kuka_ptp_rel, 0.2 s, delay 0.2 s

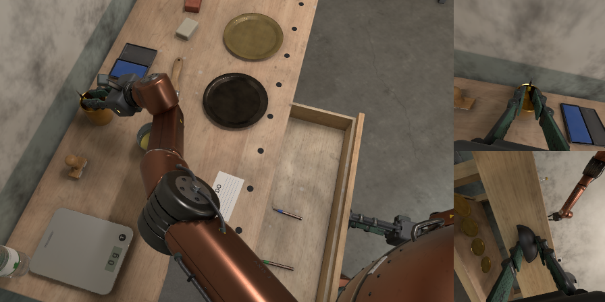R joints 9 51 -83 84 -128 -59 -107, 296 -129 48, 71 70 0, 0 0 100, 32. L joints 84 32 -120 49 52 -50 -68, 900 385 263, 63 53 -57, 64 -77 -1, 22. Torso joints 481. Camera 255 340 1113, 36 -21 -91, -48 -88 2

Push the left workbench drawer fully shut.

R: GRIP(0.0)
L: PTP_REL {A1 3.50, A2 3.32, A3 0.89, A4 8.24, A5 -0.45, A6 -4.47, A7 1.41}
L: GRIP(38.4)
